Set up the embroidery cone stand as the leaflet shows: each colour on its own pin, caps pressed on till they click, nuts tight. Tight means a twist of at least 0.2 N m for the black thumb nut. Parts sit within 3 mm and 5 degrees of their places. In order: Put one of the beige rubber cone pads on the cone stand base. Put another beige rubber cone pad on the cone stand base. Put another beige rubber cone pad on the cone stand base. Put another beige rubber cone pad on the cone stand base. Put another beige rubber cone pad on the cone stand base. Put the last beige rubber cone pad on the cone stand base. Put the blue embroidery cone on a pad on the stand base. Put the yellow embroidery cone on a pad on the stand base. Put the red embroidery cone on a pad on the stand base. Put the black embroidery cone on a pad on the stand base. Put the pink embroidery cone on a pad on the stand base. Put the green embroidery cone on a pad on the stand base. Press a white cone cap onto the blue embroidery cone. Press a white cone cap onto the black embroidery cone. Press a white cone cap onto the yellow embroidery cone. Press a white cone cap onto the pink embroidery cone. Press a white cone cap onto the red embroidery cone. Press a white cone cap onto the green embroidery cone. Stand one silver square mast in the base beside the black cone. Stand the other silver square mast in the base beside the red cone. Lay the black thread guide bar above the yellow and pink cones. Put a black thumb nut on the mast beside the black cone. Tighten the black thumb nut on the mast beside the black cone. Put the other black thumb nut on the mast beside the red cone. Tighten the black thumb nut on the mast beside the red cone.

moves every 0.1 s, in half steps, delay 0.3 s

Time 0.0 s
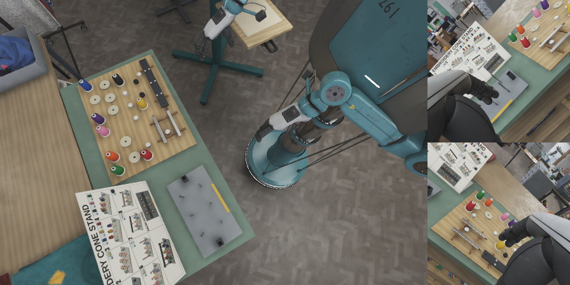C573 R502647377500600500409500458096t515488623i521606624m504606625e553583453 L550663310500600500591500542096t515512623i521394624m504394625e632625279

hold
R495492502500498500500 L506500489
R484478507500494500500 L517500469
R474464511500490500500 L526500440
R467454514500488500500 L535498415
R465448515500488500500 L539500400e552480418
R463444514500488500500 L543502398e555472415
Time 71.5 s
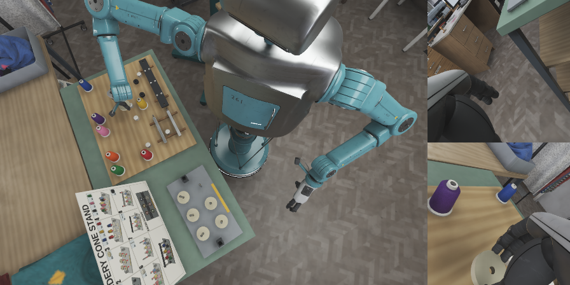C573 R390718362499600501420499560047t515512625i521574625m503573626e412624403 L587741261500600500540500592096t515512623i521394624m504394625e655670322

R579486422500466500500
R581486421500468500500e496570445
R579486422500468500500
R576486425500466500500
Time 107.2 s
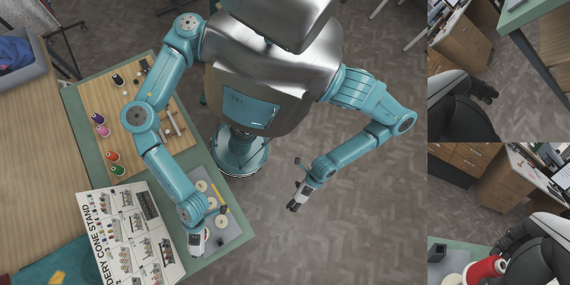C573 R488696222500600500492500400030t515523625i521567626m504568625e449635306 L587741261500600500540500592096t515512623i521394624m504394625e655670322

R500546500
R497560499
R498566501
R498564501e517530499
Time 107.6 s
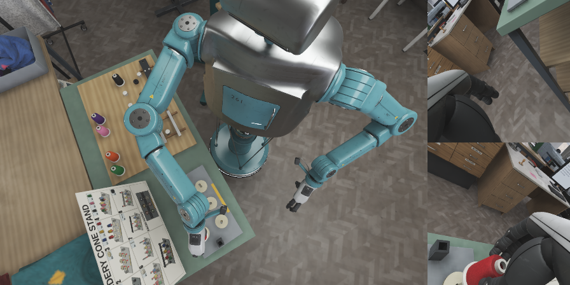C573 R488701221500600500492500400030t515523625i521567626m504568625e450638306 L587741261500600500540500592096t515512623i521394624m504394625e655670322

R500550500
R500534500
R500518500
hold
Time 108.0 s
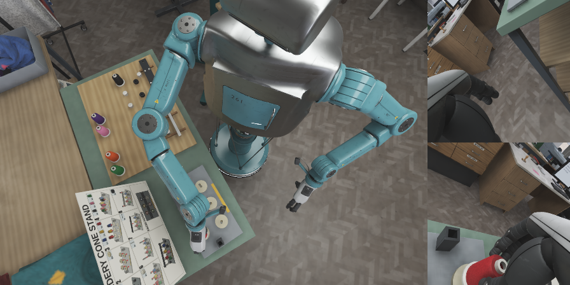C573 R488715221500600500491500400030t515523625i521567626m504568626e453646306 L587741261500600500540500592096t515512623i521394624m504394625e655670322

hold
R500502500500498500500t500508499i500495499m500497499
R500502500500496500500t500503500i500498500m500499500
R500502500502494499500t500499500i500501500m500501500
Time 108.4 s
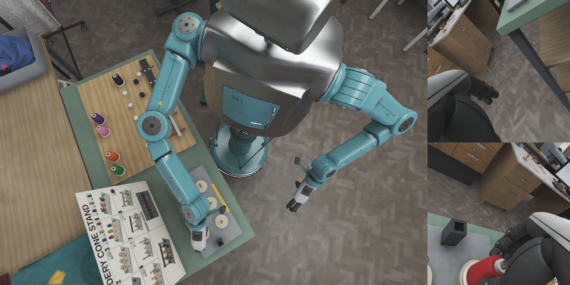C573 R488719221500600500492500400030t515523625i521567626m504568625e455648306 L587741262500600500540500592096t515512623i521394624m504394625e655670322

R500500500502494499500t500499500i500502500m500502500
R500484500t500498500i500502500m500502500
R500462500t500498500i500503500m500503500
R496440502t500495500i500507500m500506500
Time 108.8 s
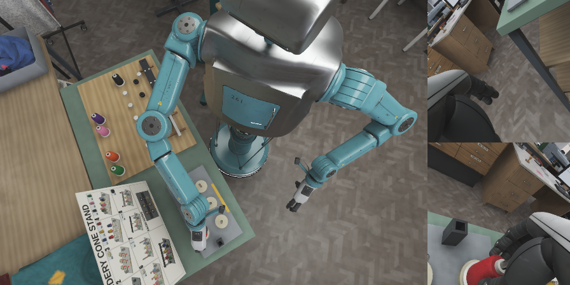C573 R488719221500600500495500400032t515521625i522568626m504569626e455648306 L587741262500600500540500592096t515512623i521394624m504394625e655670322

R490432511t500491500i500512500m500510500
R472440536t500490500i500512500m500511500e439456520
R454458564t500494499
R443480584500498500500
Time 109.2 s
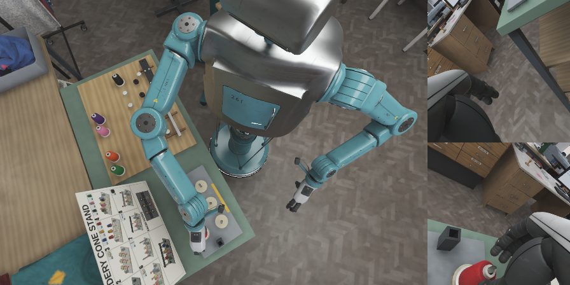C573 R487710222500600500496500400041t515518625i522573626m504574626e452644306 L587741261500600500540500592096t515512623i521394624m504394625e655670322

R442494591
R442502597502496499500
R441502600503494501500e422488582
R439504601503494501500e429488588
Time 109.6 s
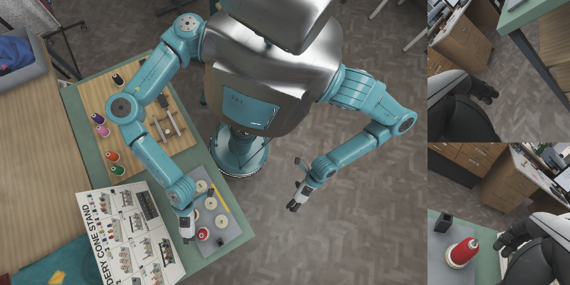C573 R478702235500600499496499400058t515510624i522583626m504583626e436637314 L587741261500600500540500592096t515512623i521394624m504394625e655670322

R439504599502494499500e439488590
R438504597502494499500
R438504597502494499500
R439508599502494499500
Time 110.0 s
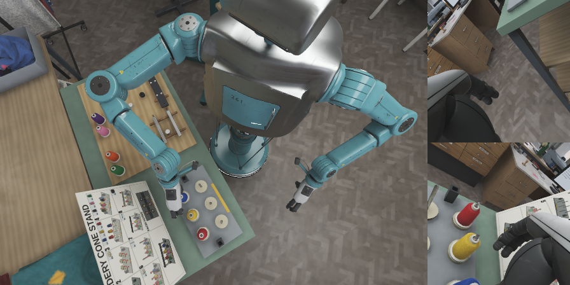C573 R467702253500600499499499400058t515510624i522583626m504583626e420636331 L587741261500600500540500592096t515512623i521394624m504394625e655670322

R440508596502494499500
R441506594502494499500
R443504595503494501500
R443502595503494501500
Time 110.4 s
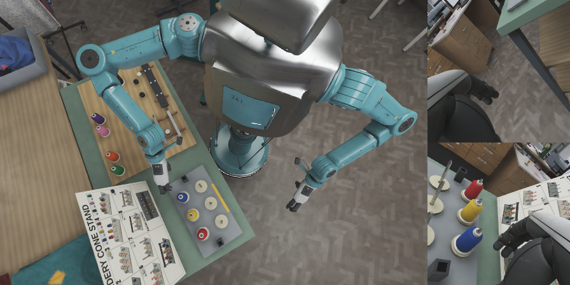C573 R453703277500600499504499400058t515510624i522583626m504583626e409634354 L587741261500600500540500592096t515512623i521394624m504394625e655670322

R441502594
R439504594500496500500
R439504594500494500500
R439508594502494499500
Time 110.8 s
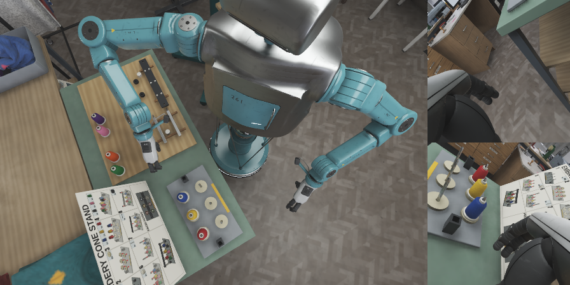C573 R440704297500600500509500400058t515510624i522583626m504583626e407632379 L587741261500600500540500592096t515512623i521394624m504394625e655670322

R438510593502494499500e542492595
R440510592502494499500e546494589
R441506594500494500500e551492581
R439504594500494500500e550492570
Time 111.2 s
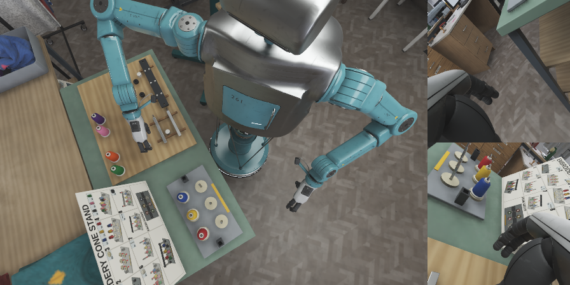C573 R428705317500600500512500401058t515510624i522583626m504583626e413630404 L587741262500600500540500592096t515512623i521394624m504394625e655670322

R437504595503494501500e548496560
R437502595503492501500e546506550
R439504594500492500500e543514542
R441506594500494500500e540516537
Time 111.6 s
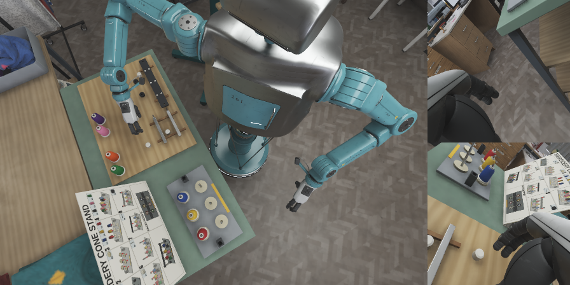C573 R415707337500600500516500401058t515510624i522583626m504583626e423628422 L587741262500600500540500592096t515512623i521394624m504394625e655670322

R440506592501494502500e531518526
R439502590503494501500
R439498590502494499500
R440502592500494500500
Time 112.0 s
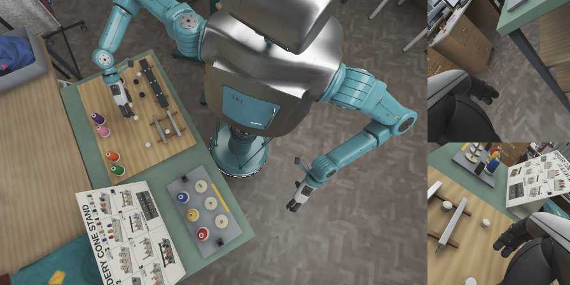C573 R403707355500600500520500402058t515510624i522583626m504583626e433631431 L587741262500600500540500592096t515512623i521394624m504394625e655670322

R440504592501494502500
R441506594503494501500
R440504596502494499500
R439504594502494499500
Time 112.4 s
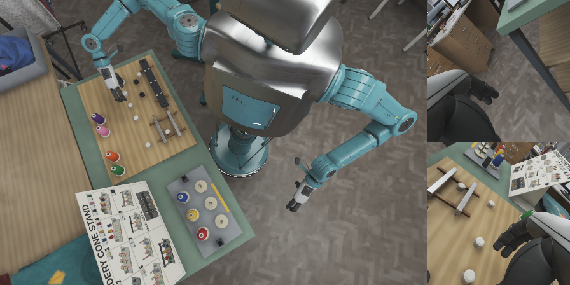C573 R389707377500600499524499403058t515510624i522583626m504583626e436634434 L587741262500600500540500592096t515512623i521394624m504394625e655670322

R441504589
R454504570503496501500
R471502548
R484502524
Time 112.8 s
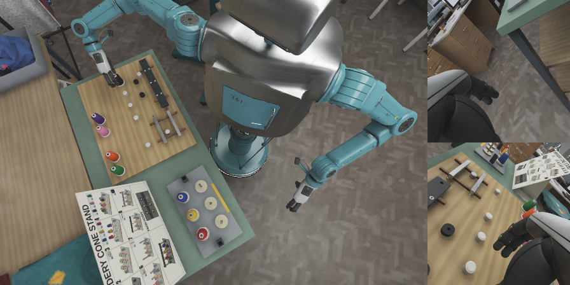C573 R377708397501600499529499404058t515510624i522583626m504583626e432637430 L587741262500600500540500592096t515512623i521394624m504394625e655670322

hold
hold
hold
R500512500
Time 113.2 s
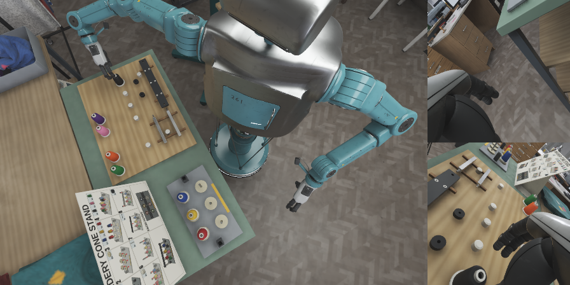C573 R371709406500600500530500405058t515510624i522583626m504583626e426639424 L587741261500600500540500592096t515512623i521394624m504394625e655670322

R498528501
R497546499
R497554499e494540476
R497548499e494542476
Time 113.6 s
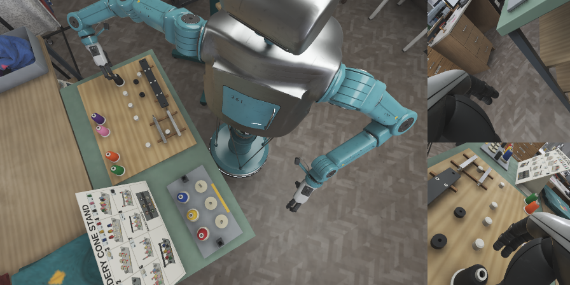C573 R371710406500600500530500405058t515510624i522583626m504583626e426639423 L587741261500600500540500592096t515512623i521394624m504394625e655670322

R499536498e496530480
R500518500
R500506500
hold
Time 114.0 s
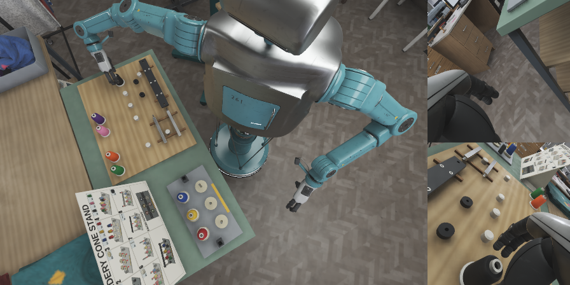C573 R371720406500600500530500405058t515510624i522583626m504583626e424646419 L587741261500600500540500592096t515512623i521394624m504394625e655670322

hold
Rt500504500i499499499m500497499
Rt500510500i499493499m500491499
Rt500513500i500489500m500488500
Rt500512500i500488500m500489500
Rt500510500i500488500m500489500
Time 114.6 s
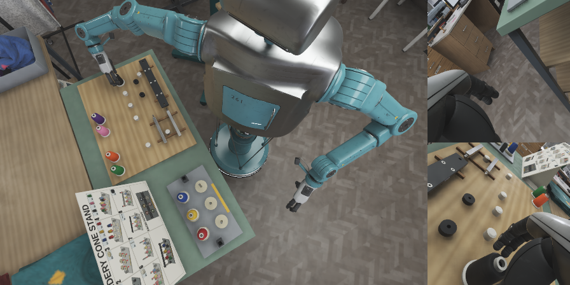C573 R371722406500600500530500405057t515511624i521583626m504582625e424648417 L587741261500600500540500592096t515512623i521394624m504394625e655670322

Rt500508500i500494500m500495500
Rt500499500i500499500m500501500
Rt501504499i500497499m500500499
Rt501509497i500493498m500498499
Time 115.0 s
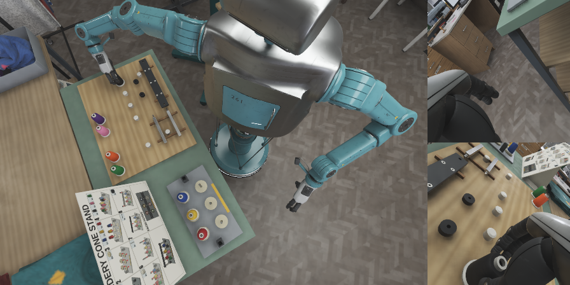C573 R371722406500600500530500405032t515523624i521571626m504569625e424648417 L587741261500600500540500592096t515512623i521394624m504394625e655670322

Rt501513497i500491498m500496499
R500496500t500508498i499495498m500498499
R500480500t500508498i499493498m500496499
R505460496i499493499
R517440479e531468550
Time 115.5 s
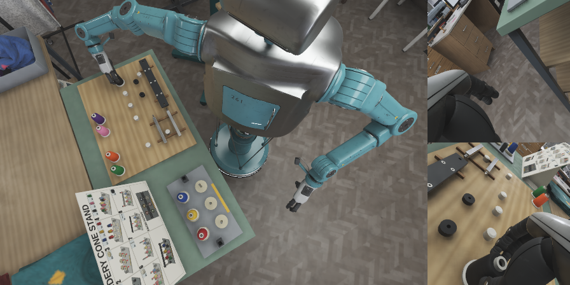C573 R371722406500600500530500405030t515524624i522569625m504569625e424648417 L587741261500600500540500592096t515512623i521394624m504394625e655670322

R533430460e546468561
R553444437t501510498
R568468422t501512498i500493498
R578484414t501513498i500492498
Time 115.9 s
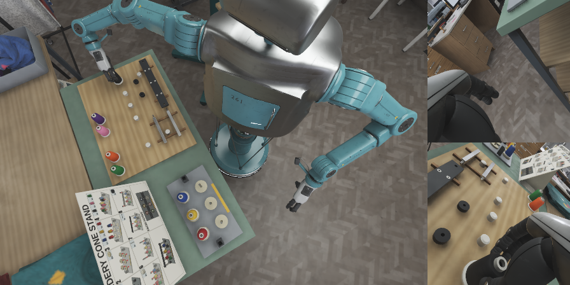C573 R372714404500600501530501405030t515524624i521569625m504568625e427644423 L587741261500600500540500592096t515512623i521394624m504394625e655670322

R578490414t501513497i500491498
R575490413m501496499
R573490411
R573490411
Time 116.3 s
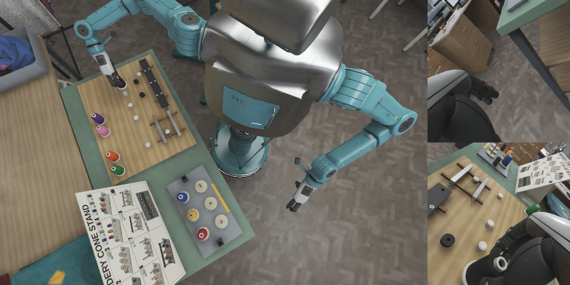C573 R385706389500600501530501405029t515524624i521569625m503568625e438639434 L587741262500600500540500592096t515512623i521394624m504394625e655670322

R575492413
R576490410
R574488411e478492485
R573488411e472494482
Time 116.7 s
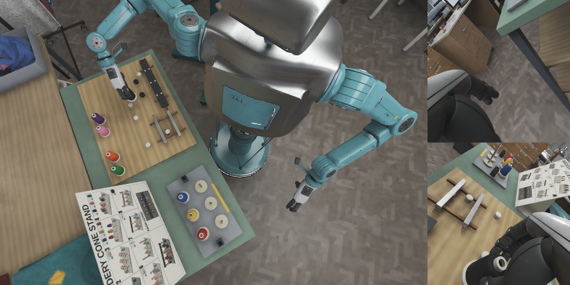C573 R399704373500600501530501405029t515524624i522569626m504568625e441636437 L587741261500600500540500592096t515512623i521394624m504394625e655670322

R572490414e462490473
R572490416e455492463
R573490418
R574488415498500501500
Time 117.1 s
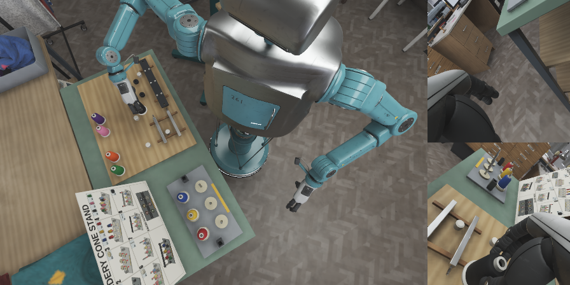C573 R416701352500600501530501405029t515524624i522569626m504568625e437634434 L587741261500600500540500592096t515512623i521394624m504394625e655670322

R574484411
R574486411
R573488411
R573490411
